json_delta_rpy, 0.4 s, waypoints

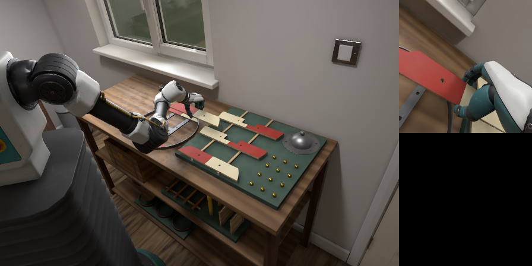R 469 -554 89, 8 -10 -99, 63 -77 12, 50, tips 15 14 124, 23 79 125, 6 79 125, -10 43 56, -22 42 50. Base. Camera -659 -458 814, 79 -7 -60, -17 -98 -11

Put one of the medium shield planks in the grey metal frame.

{"arm": {"position": {"x": 67.9, "y": 70.8, "z": -16.9}, "rotation": {"roll": -2.1, "pitch": -1.7, "yaw": 0.0}, "grip": 0.37, "thumb": {"thumb_x": 1.3, "thumb_y": 17.5, "thumb_z": -3.0}, "index": {"index_x": -0.6, "index_y": -8.1, "index_z": -0.9}, "middle": {"middle_x": 0.5, "middle_y": -9.6, "middle_z": -2.0}, "ring": {"ring_x": -0.3, "ring_y": -0.6, "ring_z": 0.3}, "little": {"little_x": 0.5, "little_y": -0.4, "little_z": 0.8}}, "base": {"forward": -0.1, "left": 0.1, "turn_left": 0.0}}
